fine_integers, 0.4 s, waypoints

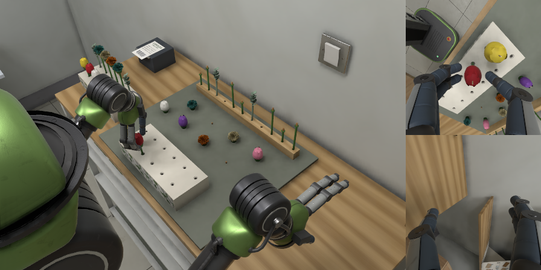R 521 -258 234, 88 -6 -47, 47 5 88, 126, tips 0 -75 146, 12 74 147, -12 74 147. L 389 285 132, 0 0 -100, 82 58 0, 43, tips 0 31 145, 12 -29 146, -12 -29 146. Base. Camera 103 -487 909, 39 59 -70, 78 -62 -8
52139,-25816,23379,15323,15434,8553,12610,0,-7488,14558,1152,7370,14671,-1151,7370,14671,38865,28507,13233,-14422,-27892,-5,4266,0,3063,14533,1152,-2889,14632,-1152,-2938,14621,0,0,0

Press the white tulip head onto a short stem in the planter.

52114,-25815,23388,15321,15431,8555,12610,0,-7483,14560,1151,7360,14675,-1152,7360,14675,39730,29335,18216,-14424,-27893,-9,4356,0,3108,14527,1152,-2920,14625,-1152,-2971,14614,-2,1,-1
